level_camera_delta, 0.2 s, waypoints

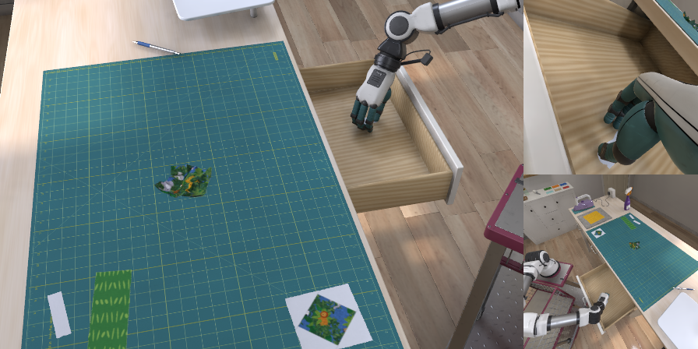R 257 1035 1203, -1 100 0, -61 -1 -79, 28, tips 12 25 124, 21 67 125, 4 68 125, -12 68 122. Camera 1832, -1 71 70, 100 2 0

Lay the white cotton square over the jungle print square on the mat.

R509505482499485500501t507500501i500500500m500500500r500500500
